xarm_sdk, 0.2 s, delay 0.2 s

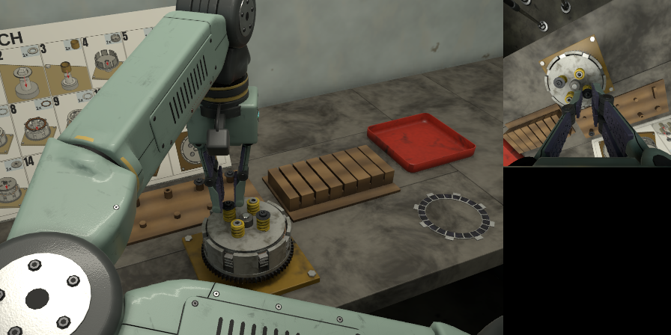R 657 42 119, 1 0 -100, 54 84 0, 15. Base. Camera 167 286 538, 71 -41 -57, -51 -86 -3
arm.set_servo_cartesian([657.4, 42.3, 118.7, 179.9, 0.4, 147.1])
arm.set_gripper_position(109)
base.move(0.0, 0.0, 0.0)

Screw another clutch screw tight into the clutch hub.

arm.set_servo_cartesian([658.2, 42.4, 119.1, 180.2, 0.3, 192.1])
base.move(-0.1, 0.0, 0.0)
